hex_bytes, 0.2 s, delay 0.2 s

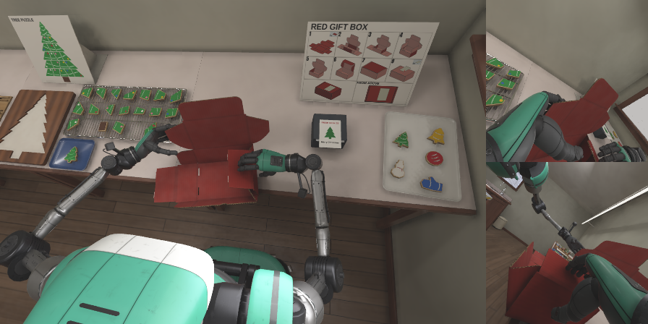R -76 877 321, -64 76 8, -76 -65 9, 77, tips 15 1 124, 21 93 126, 4 93 125, -12 93 121, -27 90 109. L -327 778 410, 98 17 -5, -4 -7 -100, 79, tips 15 0 124, 21 -94 126, 4 -94 125, -12 -95 122, -27 -94 107. Base. Camera 1764, -11 92 38, 99 12 0

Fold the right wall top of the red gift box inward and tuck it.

8027E47E78008008003718008008008008008008008008008008008008008008007FD81A8078008008002B7800800800800800800800800800800800800800800800800800800
